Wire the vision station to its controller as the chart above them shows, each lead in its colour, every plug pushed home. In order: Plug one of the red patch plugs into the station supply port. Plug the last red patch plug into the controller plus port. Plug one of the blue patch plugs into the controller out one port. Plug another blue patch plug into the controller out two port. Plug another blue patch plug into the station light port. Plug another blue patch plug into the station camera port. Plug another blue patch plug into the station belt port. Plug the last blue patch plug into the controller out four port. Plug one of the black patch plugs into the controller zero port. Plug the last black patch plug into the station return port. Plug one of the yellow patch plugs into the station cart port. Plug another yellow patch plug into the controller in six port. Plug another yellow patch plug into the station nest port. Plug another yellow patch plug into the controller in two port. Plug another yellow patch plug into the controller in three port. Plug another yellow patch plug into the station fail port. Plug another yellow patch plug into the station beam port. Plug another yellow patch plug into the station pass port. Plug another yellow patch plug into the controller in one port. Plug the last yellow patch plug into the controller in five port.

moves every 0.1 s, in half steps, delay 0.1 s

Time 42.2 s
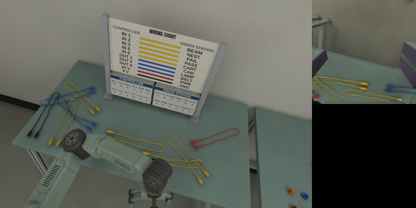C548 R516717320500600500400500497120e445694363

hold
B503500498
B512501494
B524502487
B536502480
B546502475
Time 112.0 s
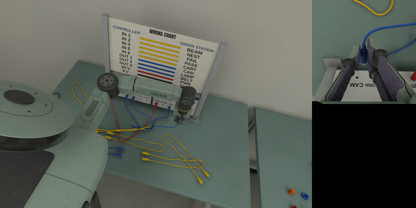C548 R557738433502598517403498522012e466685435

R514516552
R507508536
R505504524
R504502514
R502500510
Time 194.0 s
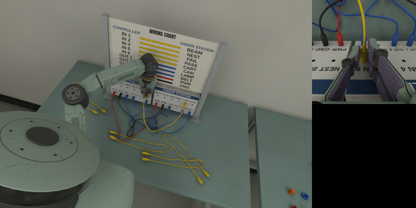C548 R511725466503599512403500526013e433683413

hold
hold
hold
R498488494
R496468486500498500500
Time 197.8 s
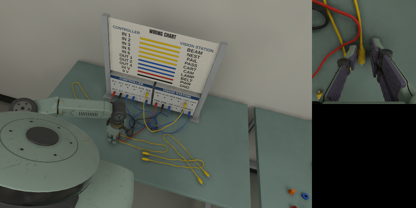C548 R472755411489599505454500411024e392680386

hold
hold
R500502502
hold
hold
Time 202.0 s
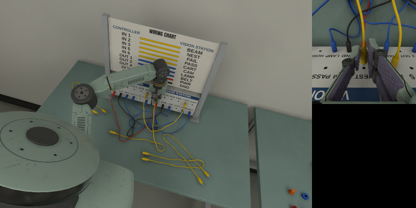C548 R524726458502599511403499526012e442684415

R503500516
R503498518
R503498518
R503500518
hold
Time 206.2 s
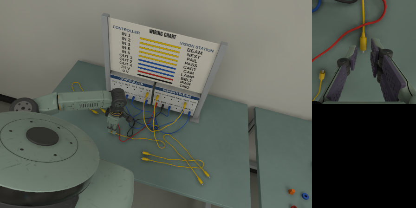C548 R470748421488599503473499404024e392680387

R512536498502502500500
R504526500
R500512502
hold
hold
R500502500500500500476
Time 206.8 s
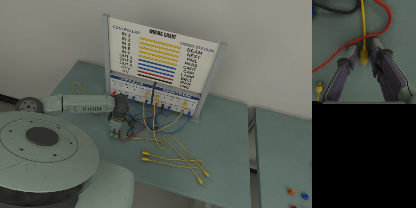C548 R472755420487599503472500404024e394684391

hold
R500502502
hold
hold
hold
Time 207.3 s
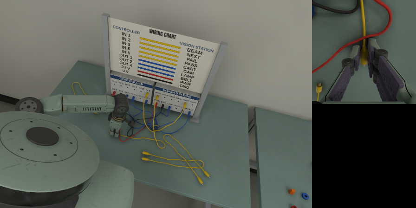C548 R472755420487599503472500404013e394684391

R500496500
R498472502
R498444502
R496430500
R494434496
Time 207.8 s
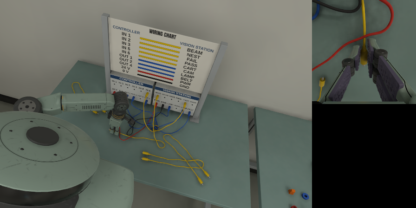C548 R472749421488599504472500404012e394681390

R496460498
hold
R500500500
hold
hold
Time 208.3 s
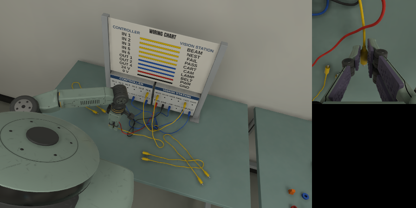C548 R471740420487599503472500404012e394677387

hold
R474484487500516500500
R447466476500536500500
R423448479500556500500
R420440501498572500500
R452444550498584500500
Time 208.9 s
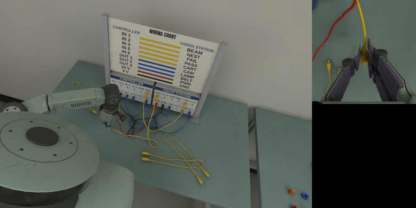C548 R462733417489599507450501413012e385678378

R497458600498588502500e519498531
R530472627500592502500e548488564
R544480630502590500500e556504576
R546488628502586500500
R542496617502576500500
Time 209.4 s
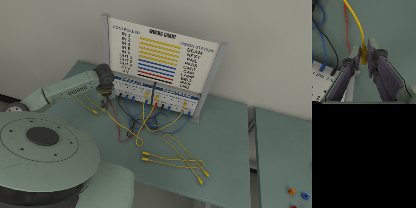C548 R461723441497599511403500475012e389682385

R536512609502564500500
R527524597504548500500
R520524573504528500500
R516514549
R511506526
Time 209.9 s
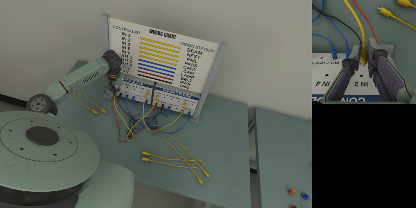C548 R469726467503599511403500525012e403687400

R506502514
R502500510
R504498508
hold
hold
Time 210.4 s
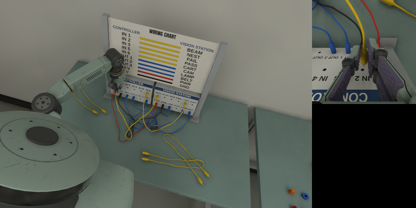C548 R470726471503599512403500526012e406687402

hold
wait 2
R502500504
R504502510
R506502514
R506502514
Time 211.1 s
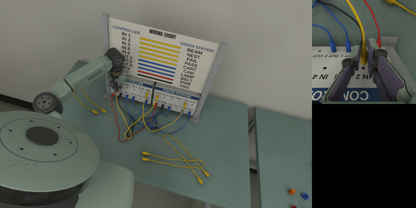C548 R471726472503599512403499526012e407687403

R503500516
R503502518
R501502516
R501502516
R502502512
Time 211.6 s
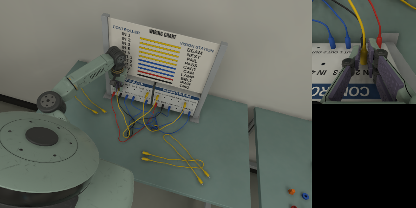C548 R472726475502599511403500526012e410687404

R502502508502498500514
R500502506
R498502500
R498500494502500498495
hold
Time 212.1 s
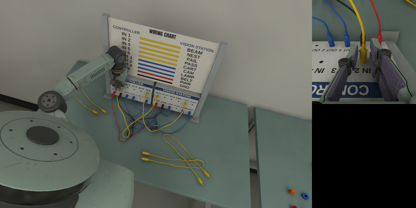C548 R472727476502599511403499525025e411687405

R500500500500500500500
hold
hold
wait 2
R498500500500500500511
hold
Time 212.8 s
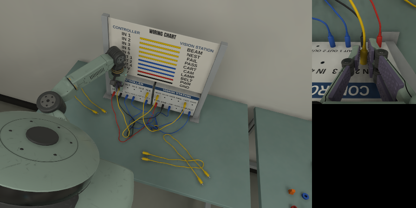C548 R472726476503599512403500525013e410687404

hold
hold
R500498500
R498480494500498500500
R496464488500490500500
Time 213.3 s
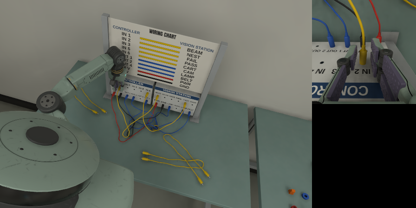C548 R472726476503599512403500525024e410687404

R489464482500460500500
R479476479500428500500
R475488477500414500500
R475496475498410500500
R477500477498408500500
